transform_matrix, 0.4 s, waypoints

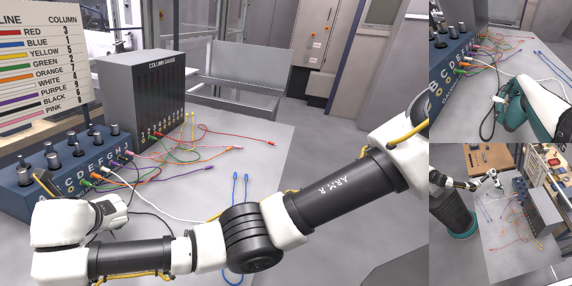R 485 -533 45, 26 -42 -87, -85 -52 0, 2, tips 17 34 106, 18 58 108, 6 45 63, -10 42 56, -22 42 51. Base. Camera 416 -50 515, -36 -80 -48, -93 37 8
matrix: 0.454 -0.854 0.255 0.485 -0.741 -0.521 -0.424 -0.533 0.495 0.003 -0.869 0.045; gripper: 0.002; thumb: 0.017 0.034 0.106; index: 0.018 0.058 0.108; middle: 0.006 0.045 0.063; ring: -0.010 0.042 0.056; little: -0.022 0.042 0.051
base: 0.000 0.000 0.000

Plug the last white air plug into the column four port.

matrix: 0.561 -0.725 0.400 0.436 -0.692 -0.676 -0.254 -0.652 0.455 -0.134 -0.881 0.098; gripper: 0.000; thumb: 0.019 0.039 0.104; index: 0.019 0.053 0.106; middle: 0.006 0.044 0.064; ring: -0.010 0.043 0.056
